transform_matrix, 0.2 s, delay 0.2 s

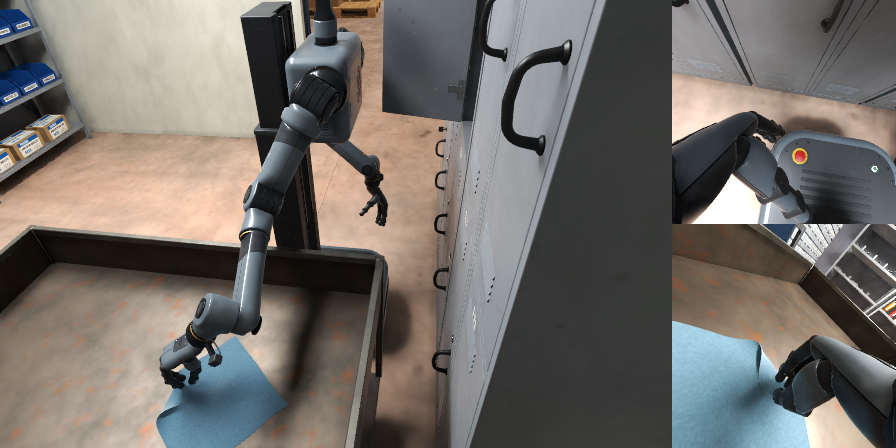R -165 -742 638, -3 -1 -100, -94 -35 3, 7, tips 17 36 123, 25 60 124, 6 59 124, -13 41 66. L 153 178 442, -32 -65 -69, -65 -38 66, 96, tips 17 13 122, 29 -106 123, 6 -107 125, -18 -107 121. Camera 328 -1198 1501, -18 77 -62, 98 19 -6
right matrix: 0.349 -0.937 -0.031 -0.165 -0.937 -0.349 -0.013 -0.742 0.002 0.033 -0.999 0.638; gripper: 0.007; thumb: 0.017 0.036 0.123; index: 0.025 0.060 0.124; middle: 0.006 0.059 0.124; ring: -0.013 0.041 0.066
left matrix: 0.687 -0.654 -0.317 0.153 -0.660 -0.379 -0.649 0.178 0.304 0.655 -0.692 0.442; gripper: 0.096; thumb: 0.017 0.013 0.122; index: 0.029 -0.106 0.123; middle: 0.006 -0.107 0.125; ring: -0.018 -0.107 0.121

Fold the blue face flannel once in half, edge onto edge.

right matrix: 0.227 -0.973 -0.030 -0.150 -0.974 -0.227 -0.009 -0.755 0.002 0.031 -1.000 0.619; gripper: 0.011; thumb: 0.017 0.033 0.124; index: 0.025 0.060 0.125; middle: 0.006 0.061 0.125; ring: -0.013 0.041 0.067
left matrix: 0.688 -0.653 -0.317 0.153 -0.660 -0.379 -0.649 0.178 0.304 0.655 -0.692 0.442
